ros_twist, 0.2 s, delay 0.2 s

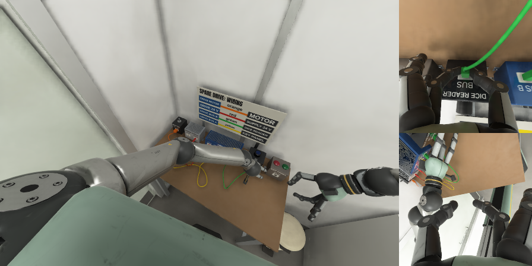R 427 -274 258, -4 59 -81, -64 -64 -43, 28, tips 0 -24 145, 23 102 129, 0 22 147, -23 102 129. L 592 -143 48, 52 -17 -84, 28 96 -2, 9, tips 0 14 144, 23 -78 145, 0 -12 146, -23 -78 145. Base. Camera 124 25 815, 61 23 -76, 35 -94 0

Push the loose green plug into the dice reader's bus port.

right_twist: {linear: {x: 0.002, y: 0.000, z: -0.001}, angular: {x: 0.00, y: 0.00, z: 0.00}}
right_gripper: {position: 0.028}
right_thumb: {thumb_x: 0.000, thumb_y: 0.000, thumb_z: 0.000}
right_index: {index_x: 0.000, index_y: 0.000, index_z: 0.000}
right_middle: {middle_x: 0.000, middle_y: 0.000, middle_z: 0.000}
right_ring: {ring_x: 0.000, ring_y: 0.000, ring_z: 0.000}
left_twist: {linear: {x: -0.010, y: 0.003, z: -0.001}, angular: {x: 0.00, y: 0.00, z: 0.00}}
left_gripper: {position: 0.000}
left_thumb: {thumb_x: 0.000, thumb_y: 0.000, thumb_z: 0.000}
left_index: {index_x: 0.000, index_y: 0.000, index_z: 0.000}
left_middle: {middle_x: 0.000, middle_y: 0.000, middle_z: 0.000}
left_ring: {ring_x: 0.000, ring_y: 0.000, ring_z: 0.000}
cmd_vel: {linear: {x: 0.000, y: 0.000}, angular: {z: 0.00}}
